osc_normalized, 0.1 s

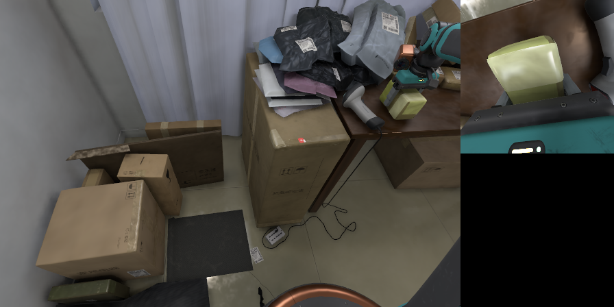R 803 -346 785, 0 0 -100, 0 100 0, 70. Camera 181 295 1335, 61 -3 -79, -6 -100 -1

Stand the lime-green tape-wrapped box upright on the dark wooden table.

[-0.001, 0.002, -0.007, 0.000, 0.000, 0.000, -0.09]
